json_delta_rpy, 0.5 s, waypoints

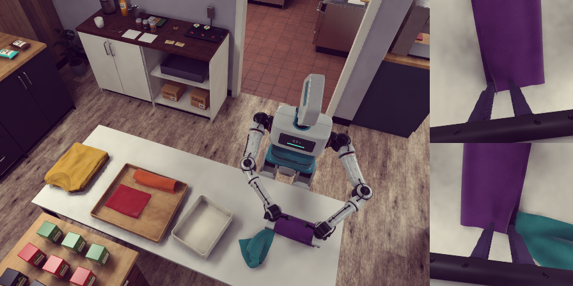R 519 -10 33, -18 0 -98, 98 0 -18, 32. L 519 245 25, -18 0 -98, -98 0 18, 32. Base. Camera 1346 -31 1721, -59 -24 -77, -37 93 -1

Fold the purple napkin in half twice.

{"right": {"position": {"x": 10.7, "y": -1.0, "z": 1.7}, "rotation": {"roll": 0.2, "pitch": -12.5, "yaw": 0.0}, "grip": 0.38}, "left": {"position": {"x": 11.3, "y": 0.1, "z": 1.8}, "rotation": {"roll": 0.1, "pitch": -12.3, "yaw": 0.1}, "grip": 0.38}, "base": {"forward": 0.1, "left": 0.0, "turn_left": 0.0}}
